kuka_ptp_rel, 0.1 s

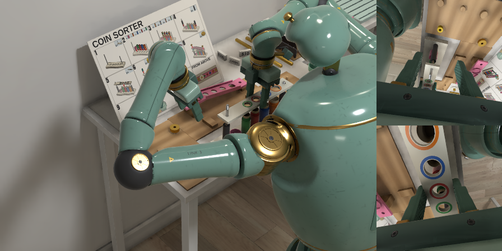R joints 115 15 -81 120 -115 112 159, 371 3 133, 0 6 -100, -100 0 0, 43. L joints 131 75 -82 129 164 -113 9, 373 249 218, 0 -34 -94, 100 0 0, 55. Torso joints 184. Base. Camera -605 1068 1241, 59 -49 -64, -64 -77 0

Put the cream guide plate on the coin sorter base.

R: PTP_REL {A1 -0.08, A2 0.13, A3 0.20, A4 0.54, A5 -0.25, A6 -0.17, A7 0.48}
R: GRIP(33.3)
